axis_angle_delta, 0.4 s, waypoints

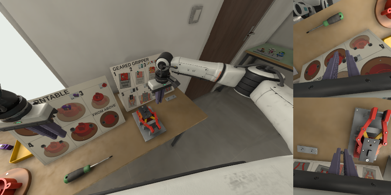R 508 -153 105, 1 0 -100, -30 95 0, 10. L 356 312 171, 0 0 -100, -3 100 0, 21. Base. Head -10 49. Camera 147 -14 568, 65 -12 -75, -17 -98 0

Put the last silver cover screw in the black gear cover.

right position: -5.0 7.5 -0.4; rotation: 0.63 0.76 0.13 0.4; gripper: 0.0
left position: 0.0 0.0 0.0
base: 0.0 0.0 0.0
